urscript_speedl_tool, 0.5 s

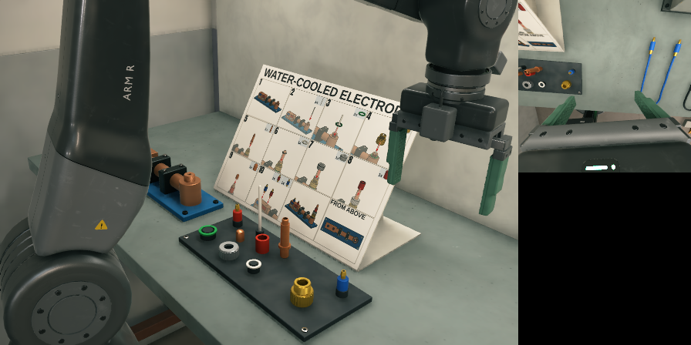R 223 299 597, 0 100 0, 75 0 -67, 110. Base. Camera 555, 0 42 91, 100 0 0

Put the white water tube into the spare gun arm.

speedl(in_tool([0.001, -0.005, 0.000, -0.01, 0.00, 0.00]), a=5)
rq_move(0)
set_base([0.013, 0.102, 0.004])
